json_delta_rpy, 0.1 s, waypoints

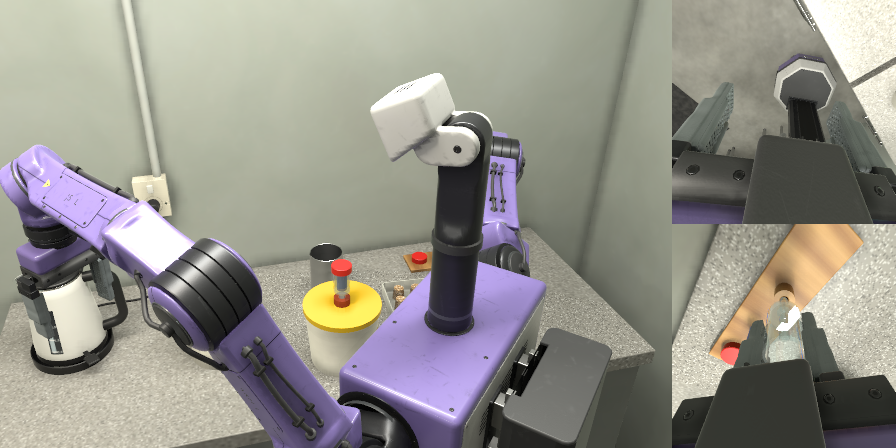R 315 -778 117, 0 0 -100, -100 -5 0, 35. L 525 263 417, 0 0 -100, 0 -100 0, 94. Base. Camera -204 652 977, 48 -72 -50, -83 -55 -2

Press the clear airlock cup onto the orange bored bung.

{"right": {"position": {"x": 0.6, "y": 0.1, "z": 9.1}, "rotation": {"roll": -0.2, "pitch": -0.1, "yaw": 0.0}, "grip": 0.26}, "left": {"position": {"x": 0.1, "y": 0.3, "z": -0.1}}}
